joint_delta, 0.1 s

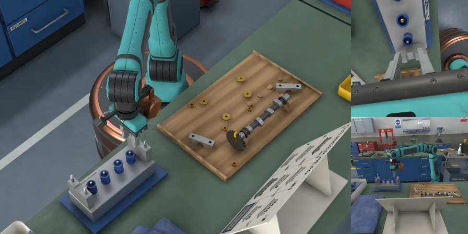R joints 71 9 83 0 88 -142, 284 -657 168, 0 0 -100, -94 34 0, 35. Camera 888 -1550 1533, -29 57 -77, 90 43 -2

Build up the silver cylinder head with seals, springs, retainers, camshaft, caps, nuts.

R473455526500520527500
